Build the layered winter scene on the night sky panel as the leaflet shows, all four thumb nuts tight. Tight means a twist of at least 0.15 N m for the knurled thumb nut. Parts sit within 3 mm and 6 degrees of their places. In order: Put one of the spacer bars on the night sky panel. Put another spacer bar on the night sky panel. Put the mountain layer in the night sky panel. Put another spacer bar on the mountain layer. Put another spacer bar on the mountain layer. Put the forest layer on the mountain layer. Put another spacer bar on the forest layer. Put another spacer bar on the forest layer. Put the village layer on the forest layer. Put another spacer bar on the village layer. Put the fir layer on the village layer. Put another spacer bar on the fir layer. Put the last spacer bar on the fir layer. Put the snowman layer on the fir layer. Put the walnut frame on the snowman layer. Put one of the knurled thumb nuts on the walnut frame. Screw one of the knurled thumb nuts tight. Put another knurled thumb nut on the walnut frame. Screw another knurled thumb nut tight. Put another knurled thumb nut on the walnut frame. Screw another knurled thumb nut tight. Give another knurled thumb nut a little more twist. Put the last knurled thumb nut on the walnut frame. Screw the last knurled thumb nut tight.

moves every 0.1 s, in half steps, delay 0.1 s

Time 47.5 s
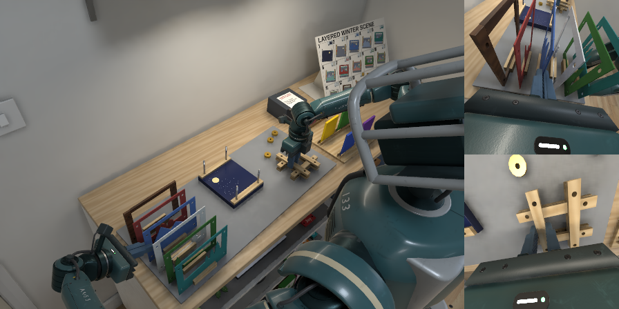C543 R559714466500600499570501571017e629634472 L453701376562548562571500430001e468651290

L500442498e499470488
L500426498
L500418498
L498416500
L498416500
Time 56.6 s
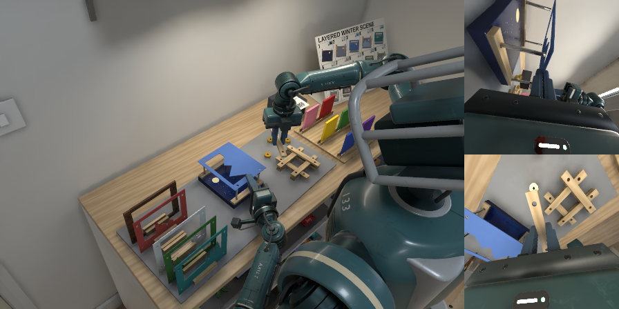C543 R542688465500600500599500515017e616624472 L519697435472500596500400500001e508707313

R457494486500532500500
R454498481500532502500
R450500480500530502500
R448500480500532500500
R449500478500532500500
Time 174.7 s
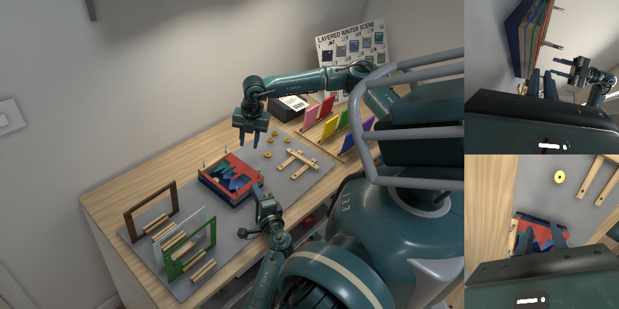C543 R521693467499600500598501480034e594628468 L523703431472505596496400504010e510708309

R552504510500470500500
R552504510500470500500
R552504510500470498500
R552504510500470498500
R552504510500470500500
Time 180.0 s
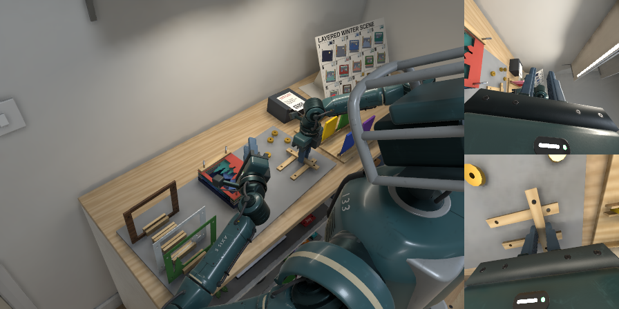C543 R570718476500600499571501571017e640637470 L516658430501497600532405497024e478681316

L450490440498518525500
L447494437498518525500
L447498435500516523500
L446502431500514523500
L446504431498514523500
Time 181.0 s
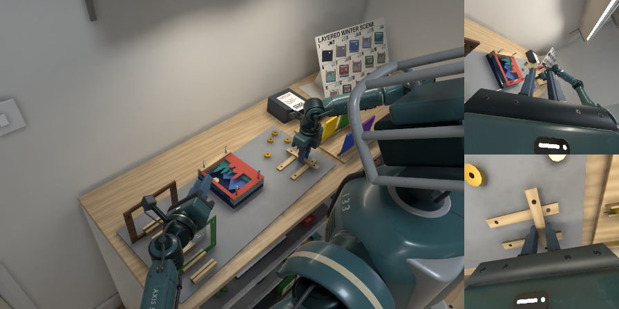C543 R570718476500600499571501571017e640637470 L487657393529508595568428485024e477644268

L446504433498516523500
L447508435498516523500
L449510436498518525500
L454512439498520525500
L460516446500520525500
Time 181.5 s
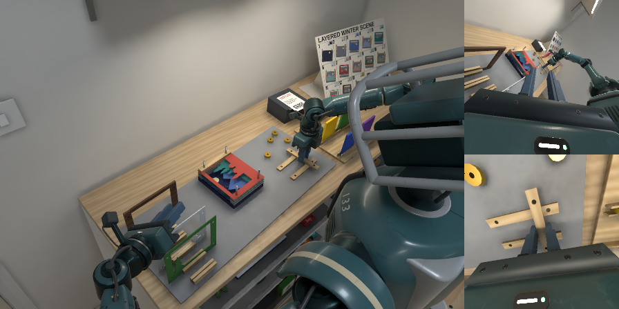C543 R570718476500600499571501571017e640637470 L472659374541518589580445474024e483639259

L466518455501520527500
L471520460501520527500
L477522467502520524500
L483526471502520524500
L488528478502520524500
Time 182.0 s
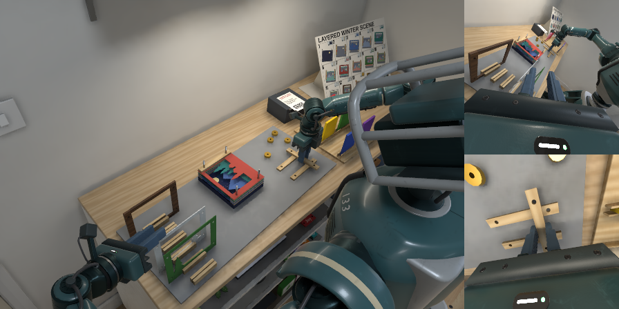C543 R570718476500600499571501571017e640637470 L464664362552528581584466458024e483639260

L492528484502520524500
L495530487502520524500
L497532488504520524500
L499534488504520524500
L497538488502520524500
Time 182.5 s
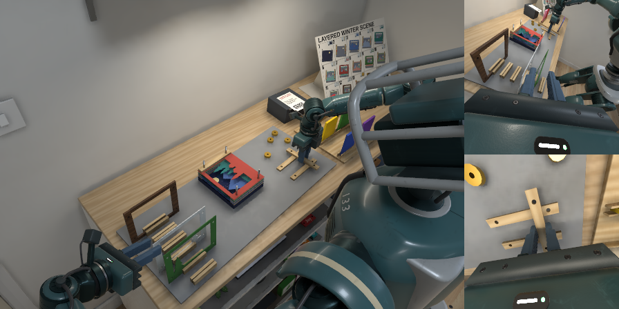C543 R570718476500600499571501571017e640637470 L462673358559539571580487441024e480642263

L498552490501520522500
L498568490501516520500
L499576494501510512500
L500576498
L500564500
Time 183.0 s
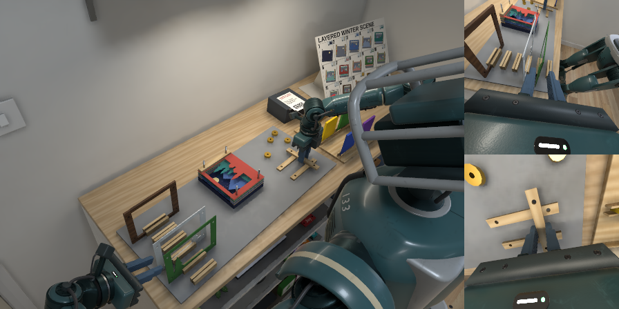C543 R570718476500600499571501571017e640637470 L461690355561548563572500430024e478645267

L500544500
L500522500
L500506500500500502500
hold
hold
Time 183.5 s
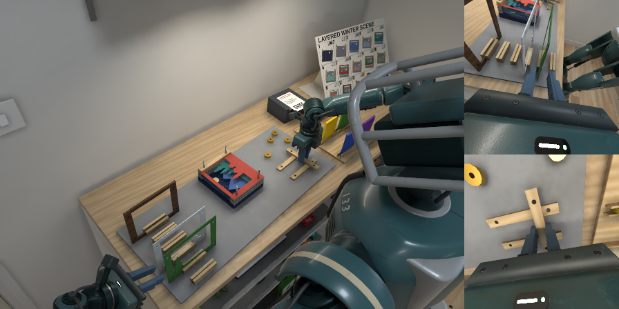C543 R570718476500600499571501571017e640637470 L461698355561548563572501430024e477648269

hold
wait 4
R500486500
R500470498
R497452497500504500500
R495442495500508500500
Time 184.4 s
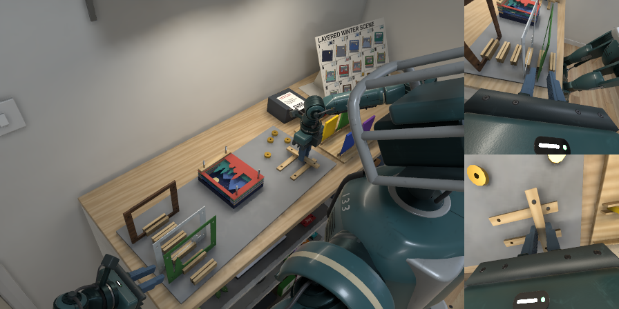C543 R570714476500600499571501571017e641637470 L461698355561548563572501430024e477648268

R489450490498518500500
R482464486498528500500
R477474483500530500500
R479478483500530500500
R479480483500530500500
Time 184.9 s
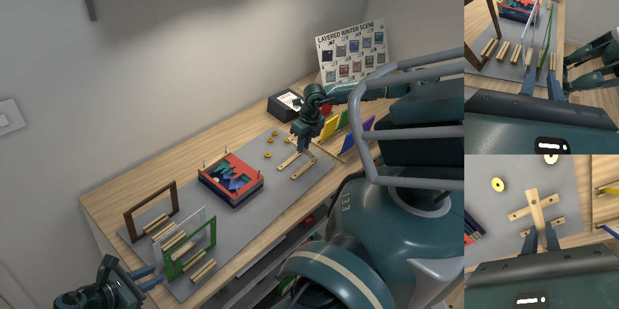C543 R566702473499600499583501556017e640634470 L461698355561548563572501430024e477648268

R477482483500532500500
R478480485500530500500e476486504
R480478484500530500500 Le497494503
R479480483500532500500
R477480481500532500500
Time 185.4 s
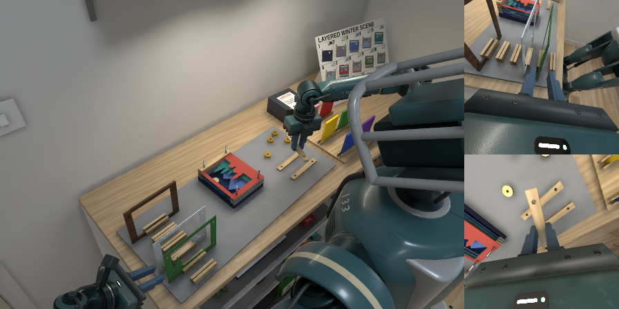C543 R560697468499600499596501529017e634631471 L461698355561548563572501430024e477648269

R477482481500530500500 L500502500
R474484480498530500500
R469488477498530500500
R467492473500530500500
R461496468500530500500
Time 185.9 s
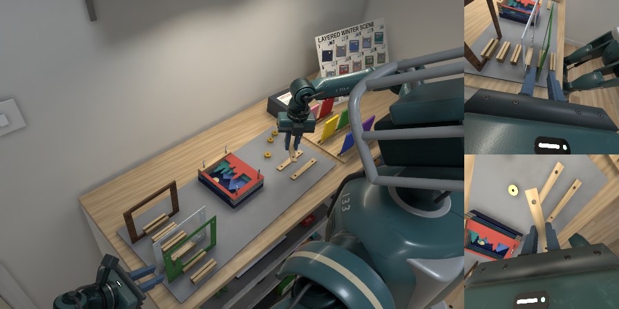C543 R553692462499600499600501499017e627628472 L461698355561548563572501430024e477647269

R456500466500532500500
R456502464500532500500
R456502464500530502500
R456502464500530502500
R453504462500530500500e445490493
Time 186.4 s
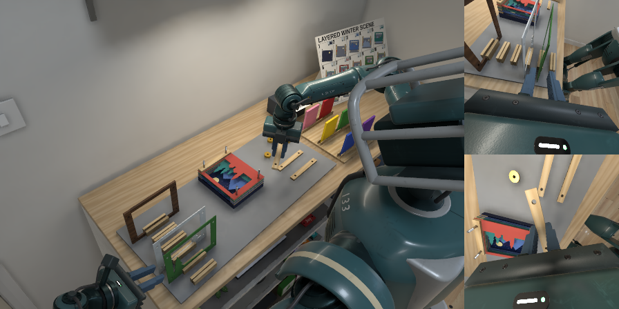C543 R541692453499600500595501470017e614627472 L461698355561548563572501430024e477647269

R453504462500530500500
R454502464500532500500
R456502464500532500500
R453502462500530502500
R453506462500528502500
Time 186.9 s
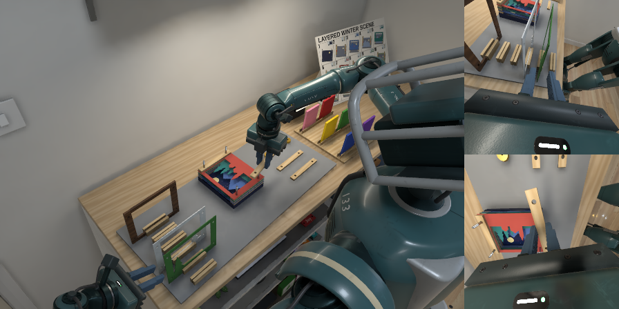C543 R529693442499600500582501443017e598626469 L461698355561548563572501430024e477647269

R456510466498524500500
R469512475498514500500
R482514486500506500500
R492512492
R495506495
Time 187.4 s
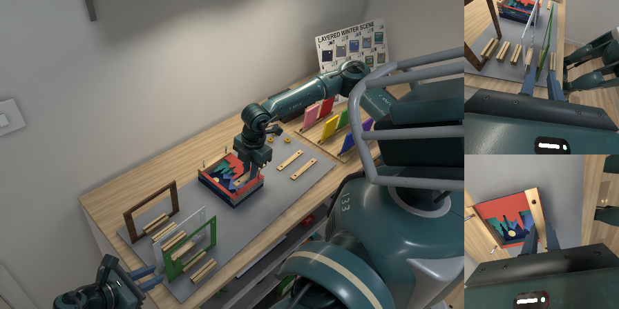C543 R519696434499600500570500429017e587627465 L461698355561548563572501430024e477647269

R498502499
hold
hold
R500500500
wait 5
R499502502
R499504502
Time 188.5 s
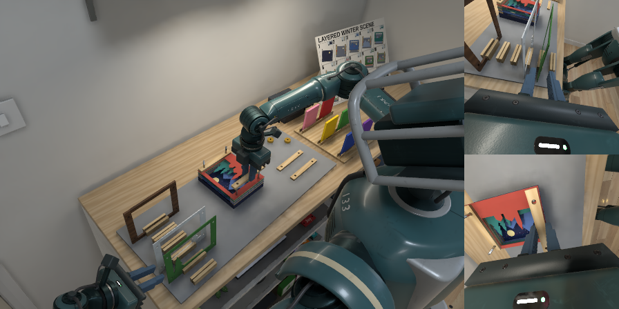C543 R518697434499600500570501429017e586628465 L461698355561548563572501430024e477647269

R499506502
R500508500
R500510500
R500512500
R500512498
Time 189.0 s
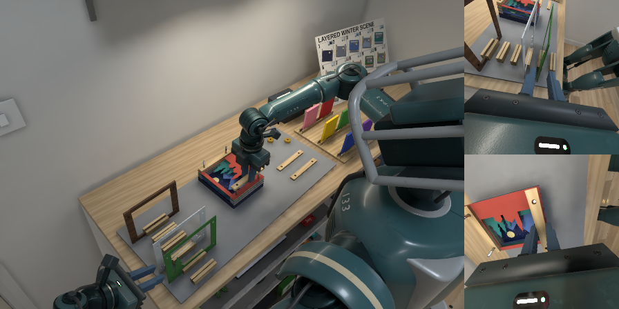C543 R518699434499600500570501429017e586629465 L461698355561548563572501430024e477647269

R500512498
R500512500
R500512502
R500510502
R500510500
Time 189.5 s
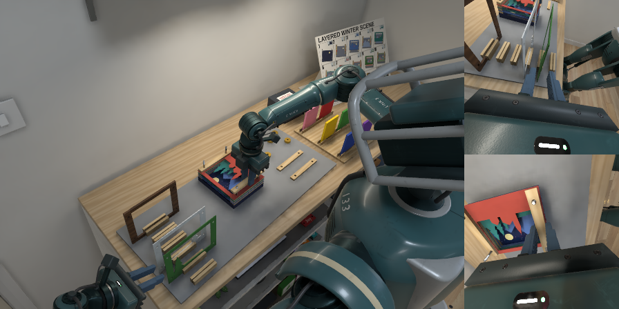C543 R518702434499600500570501429017e585630465 L461698355561548563572501430024e477647269

R500510500
R500512500
R500512500e495498497
R500510500
R500510500
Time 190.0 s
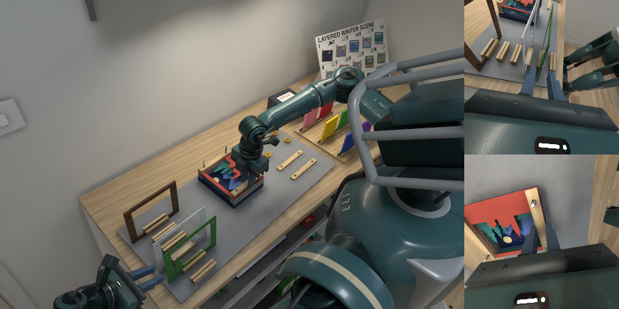C543 R518705434499600500570501429017e585631465 L461698355561548563572501430024e477648269

R500510500
R500506500
hold
hold
R500500500502500500517
